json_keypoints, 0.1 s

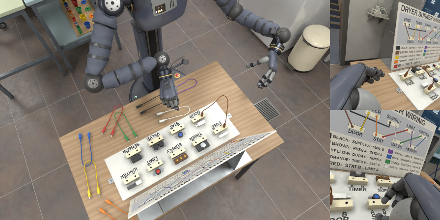R 472 -149 106, 39 11 -92, 81 -52 28, 10, tips 15 29 125, 15 65 126, 6 43 74, -10 40 66, -21 39 60. L 539 236 140, -15 -79 -59, -96 25 -9, 96, tips 15 12 123, 21 -106 124, 4 -106 125, -13 -107 122, -28 -104 102. Camera 941 -442 1131, -42 20 -89, 51 86 -4
{"right": {"points": [425.6, -161.6, 216.2, 460.0, -141.1, 102.1, 484.1, -156.5, 110.5], "thumb": [14.9, 29.1, 124.7], "index": [15.2, 64.6, 125.7], "middle": [6.5, 43.2, 73.9], "ring": [-9.9, 39.9, 66.0], "little": [-20.9, 38.7, 59.7]}, "left": {"points": [557.3, 330.8, 210.4, 483.0, 250.3, 134.5, 594.7, 221.0, 144.8], "thumb": [15.0, 12.0, 123.1], "index": [21.1, -105.7, 124.2], "middle": [4.0, -106.2, 125.3], "ring": [-12.5, -106.9, 121.5], "little": [-28.1, -104.4, 102.2]}}

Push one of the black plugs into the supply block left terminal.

{"right": {"points": [423.9, -165.5, 226.3, 450.0, -157.8, 108.5, 475.2, -171.3, 116.9], "thumb": [14.8, 29.8, 124.7], "index": [14.9, 65.0, 125.6], "middle": [6.4, 43.3, 74.1], "ring": [-9.9, 40.4, 65.8], "little": [-20.7, 38.6, 59.7]}, "left": {"points": [557.4, 331.1, 210.3, 483.0, 250.6, 134.5, 594.8, 221.3, 144.7]}}
